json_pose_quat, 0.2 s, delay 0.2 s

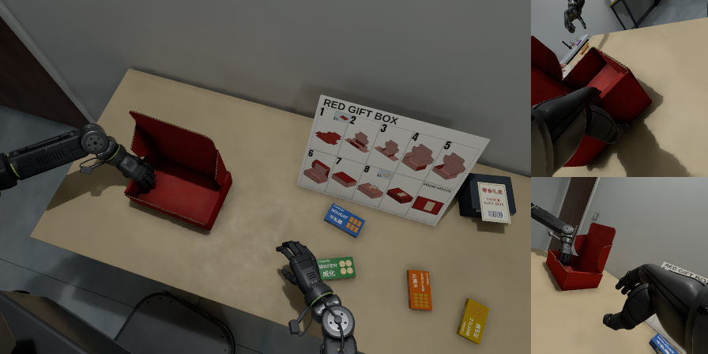R 444 -250 140, 14 59 -79, 67 54 52, 45, tips 13 11 104, 18 68 106, 3 68 105, -10 69 102, -23 70 92. L 467 237 14, -1 0 -100, -4 100 0, 4, tips 14 -33 103, 18 -49 104, 3 -49 103, -10 -48 101, -23 -50 92. Base. Camera 286 -288 1027, 34 19 -92, 48 -88 0
{"right": {"position": [0.444, -0.250, 0.140], "rotation": [0.053, -0.362, -0.875, -0.317], "gripper": 0.045, "thumb": [0.013, 0.011, 0.104], "index": [0.018, 0.068, 0.106], "middle": [0.003, 0.068, 0.105], "ring": [-0.010, 0.069, 0.102], "little": [-0.023, 0.070, 0.092]}, "left": {"position": [0.467, 0.237, 0.014], "rotation": [0.003, 0.020, -1.000, -0.001], "gripper": 0.004, "thumb": [0.014, -0.033, 0.103], "index": [0.018, -0.049, 0.104], "middle": [0.003, -0.049, 0.103], "ring": [-0.010, -0.048, 0.101], "little": [-0.023, -0.050, 0.092]}, "base": [0.000, 0.000, 0.000]}

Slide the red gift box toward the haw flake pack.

{"right": {"position": [0.424, -0.277, 0.126], "rotation": [-0.006, -0.258, -0.938, -0.232], "thumb": [0.013, 0.010, 0.104], "middle": [0.003, 0.067, 0.105], "little": [-0.023, 0.069, 0.091]}, "left": {"position": [0.469, 0.247, 0.012], "rotation": [0.004, -0.002, -1.000, -0.001], "gripper": 0.000, "thumb": [0.016, -0.059, 0.089], "index": [0.017, -0.035, 0.098], "middle": [0.004, -0.044, 0.101], "ring": [-0.010, -0.045, 0.101]}}
